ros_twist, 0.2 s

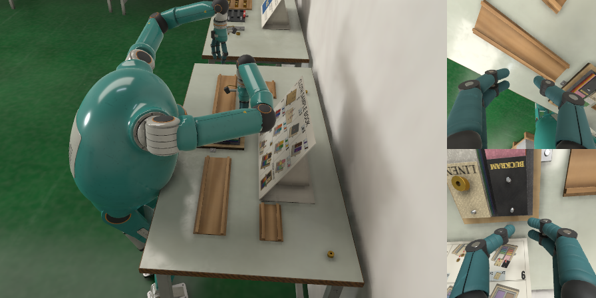R 451 74 926, 1 0 -100, 40 92 1, 21, tips 0 -19 145, 12 18 146, -12 18 146. L 450 380 1042, -1 0 -100, 13 -99 0, 40, tips 0 29 145, 12 -28 146, -12 -28 146. Base. Camera -58 -1113 1813, 26 72 -64, 94 -33 1

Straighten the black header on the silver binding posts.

right_twist: {linear: {x: -0.090, y: 0.050, z: 0.020}, angular: {x: 0.00, y: 0.00, z: 0.00}}
right_gripper: {position: 0.021}
right_thumb: {thumb_x: 0.000, thumb_y: 0.000, thumb_z: 0.000}
right_index: {index_x: 0.000, index_y: 0.000, index_z: 0.000}
right_middle: {middle_x: 0.000, middle_y: 0.000, middle_z: 0.000}
left_twist: {linear: {x: 0.000, y: 0.000, z: 0.000}, angular: {x: 0.00, y: 0.00, z: 0.00}}
left_gripper: {position: 0.040}
left_thumb: {thumb_x: 0.000, thumb_y: 0.000, thumb_z: 0.000}
left_index: {index_x: 0.000, index_y: 0.000, index_z: 0.000}
left_middle: {middle_x: 0.000, middle_y: 0.000, middle_z: 0.000}
cmd_vel: {linear: {x: 0.000, y: 0.000}, angular: {z: 0.00}}
